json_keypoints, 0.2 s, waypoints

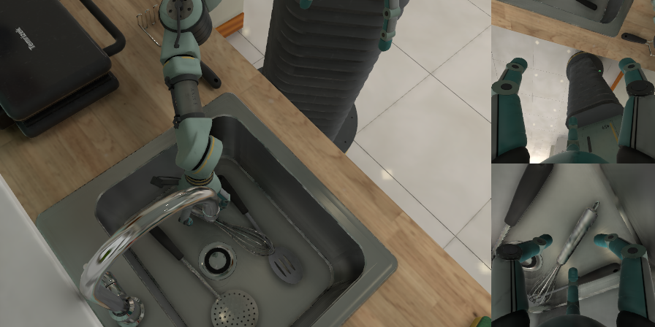R 650 -309 39, 10 -2 -99, -90 42 -10, 73, tips 0 -44 146, 39 22 147, -38 22 147. L 449 -64 500, 0 0 -100, 0 -100 0, 142, tips 0 82 147, 71 -41 147, -71 -41 147. Camera 979 -235 974, -44 3 -90, -8 99 7
{"right": {"points": [637.9, -306.7, 158.2, 691.8, -328.5, 43.5, 608.3, -289.3, 34.3], "thumb": [0.0, -44.4, 146.4], "index": [38.5, 22.3, 146.7], "middle": [-38.3, 21.9, 146.8]}, "left": {"points": [449.0, -64.0, 620.4, 448.8, -144.8, 500.2, 448.7, 17.3, 500.6], "thumb": [0.0, 82.0, 146.6], "index": [71.1, -41.0, 146.5], "middle": [-71.1, -41.0, 146.5]}}

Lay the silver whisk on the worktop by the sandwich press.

{"right": {"points": [640.0, -307.5, 140.0, 694.6, -329.7, 25.5, 610.5, -290.2, 15.9], "thumb": [0.0, -44.9, 146.4], "index": [38.8, 22.1, 146.7], "middle": [-38.6, 22.0, 146.8]}, "left": {"points": [448.6, -63.9, 620.3, 448.5, -144.9, 500.3, 448.5, 17.2, 500.4]}}
